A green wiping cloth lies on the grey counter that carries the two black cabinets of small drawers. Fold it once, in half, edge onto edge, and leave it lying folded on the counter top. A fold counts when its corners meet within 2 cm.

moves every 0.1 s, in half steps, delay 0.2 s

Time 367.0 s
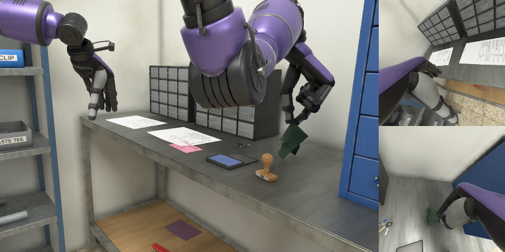C513 R589550488476597500597524500000t527572715i529596717m512578610r482575598l461573589e518510383 L414555542500600500488500401168t526519716i537318718m507317719r478316713l451319680e292456479

hold
R499502496501500494500
R499506496500500486500
R498512498499500476500
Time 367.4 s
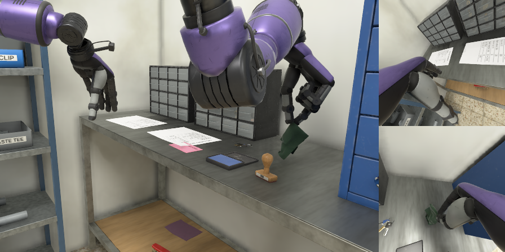C513 R589550488476597500597524500000t527572715i529596717m512578610r482575598l461573589e518511382 L414555542500600500488500401168t526519716i537318718m507317719r478316713l451319680e292456479

R500514498500500470500
R502514498501500468500
R504514499501500468500
R506512499501500468500
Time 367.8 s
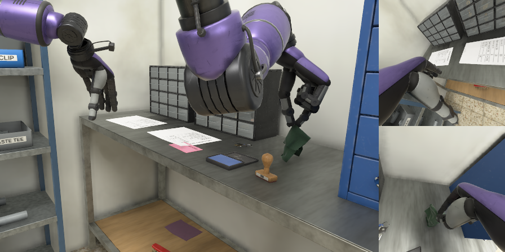C513 R590553488494600500600506500000t527572715i529596717m512578610r482575598l461573589e515514376 L414555542500600500488500401168t526519716i537318718m507317719r478316713l451319680e292456479

R506512497500500470500
R510508497502498472500e503500496
R515506496501498476500e508498499
R519506495501500478500
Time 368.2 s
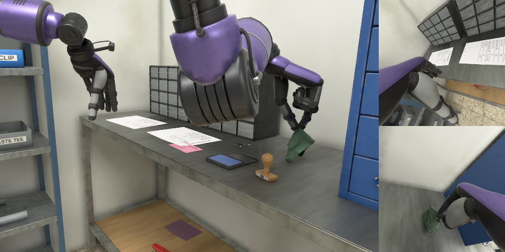C513 R594555489518598499598482500000t527572715i529596717m512578610r482575598l461573589e514516369 L414555542500600500488500401168t526519716i537318718m507317719r478316713l451319680e292456479

R517506494501500478500
R517506496503498478500
R517506496501500478500
R519506497501500478500i503485495
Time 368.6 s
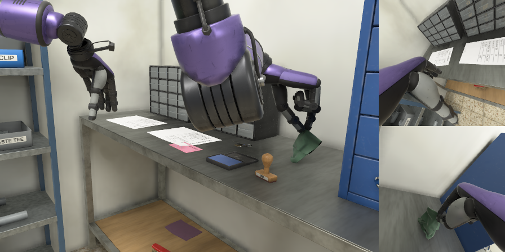C513 R598556488535594499594465500000t527572715i529596717m512578610r482575598l461573589e514516365 L415555542500600500488500401168t526519716i537318718m507317719r478316713l451319680e292456479

R517506496501500478500
R517508496501498478500
R517508496501500480500t501515495
R521506495502500488500
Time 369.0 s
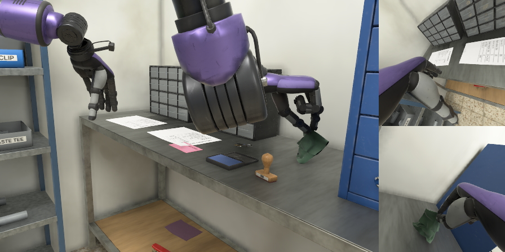C513 R603557488550587500587450500000t527572715i529596717m512578610r482575598l461573589e515516363 L415555542500600500488500401168t526519716i537318718m507317719r478316713l451319680e292456479

R525506497
R527506498i502484495
R527506498e518488531
R525504495t501516494i502484494
